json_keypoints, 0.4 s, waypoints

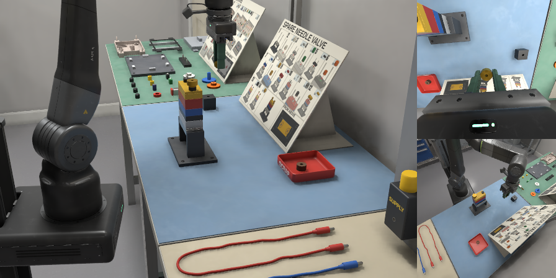R 450 266 192, 0 0 -100, -20 98 0, 26. Base. Camera 363 -1150 598, 3 91 -41, 100 -4 -1
{"arm": {"points": [449.7, 266.3, 312.3, 454.8, 243.9, 192.3, 445.5, 289.1, 192.4]}, "base": [0.0, 0.0, 0.000]}

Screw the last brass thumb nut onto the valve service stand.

{"arm": {"points": [414.8, 214.4, 359.3, 418.8, 193.7, 239.4, 410.5, 234.0, 239.3]}, "base": [-0.1, 0.1, 0.000]}
